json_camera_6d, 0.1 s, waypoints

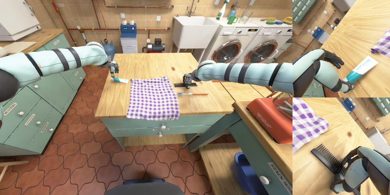R 252 -80 636, -1 64 77, -8 -76 64, 18, tips 14 18 91, 14 59 92, 5 37 57. L -192 -143 606, -1 64 77, -10 76 -64, 47, tips 12 -9 104, 18 -69 105, 4 -69 106. Base. Head -3 34. Camera 1248, 1 -65 -76
{"right": {"position": [0.252, -0.080, 0.636], "rotation": [-0.997, 0.051, -0.057, -0.076, -0.763, 0.641], "gripper": 0.018, "thumb": [0.014, 0.018, 0.091], "index": [0.014, 0.059, 0.092], "middle": [0.005, 0.037, 0.057]}, "left": {"position": [-0.192, -0.143, 0.606], "rotation": [0.995, 0.083, -0.056, -0.100, 0.762, -0.639], "gripper": 0.047, "thumb": [0.012, -0.009, 0.104], "index": [0.018, -0.069, 0.105], "middle": [0.004, -0.069, 0.106]}, "base": [0.000, 0.000, 0.000], "head": [-0.052, 0.600]}

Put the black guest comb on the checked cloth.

{"right": {"position": [0.253, -0.081, 0.637], "rotation": [-0.997, 0.051, -0.057, -0.076, -0.763, 0.642], "gripper": 0.003, "thumb": [0.014, 0.021, 0.089], "index": [0.014, 0.053, 0.090], "middle": [0.005, 0.037, 0.056]}, "left": {"position": [-0.192, -0.144, 0.607], "rotation": [0.996, 0.078, -0.050, -0.092, 0.770, -0.631], "gripper": 0.047, "thumb": [0.012, -0.010, 0.104], "index": [0.018, -0.069, 0.105], "middle": [0.004, -0.067, 0.106]}, "base": [0.001, 0.000, 0.000], "head": [-0.052, 0.602]}
